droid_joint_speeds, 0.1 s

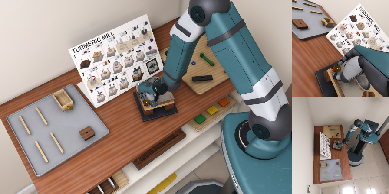R joints 51 41 130 -28 0, 362 -343 102, 0 0 -100, 64 -77 0, 17, tips 16 25 124, 15 69 125, 7 44 73. Torso joints 861. Base. Camera 430 361 1029, -6 -62 -78, -99 11 -1

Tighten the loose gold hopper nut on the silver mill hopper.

[-0.02, -0.01, -0.01, 0.02, -0.22, 0.81, 0.000, 0.000, 0.000, 0.000, 0.000, 0.000, 0.000, 0.000, 0.000, 0.000, 0.000, 0.000, 0.00]
